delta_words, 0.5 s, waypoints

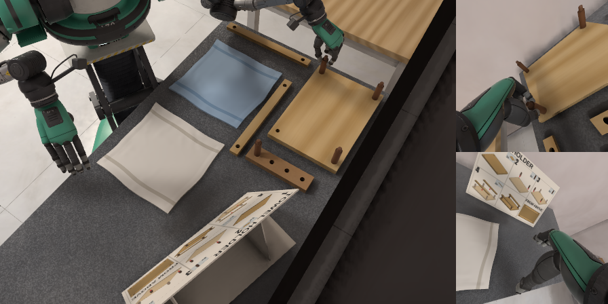R -367 864 528, 0 100 0, 46 0 -89, 96, tips 15 -12 123, 21 106 124, 4 106 125, -13 107 122, -28 104 102. L 305 999 933, 3 100 -2, -82 4 57, 6, tips 15 -32 124, 15 -63 125, 7 -44 65, -10 -42 58, -22 -41 52. Base. Camera 1077, 0 86 51, 100 0 0

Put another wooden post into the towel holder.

R right 0 L down 6 away 1 close 6t500499500i500503499m500501505r500501504l501501503 B500500500
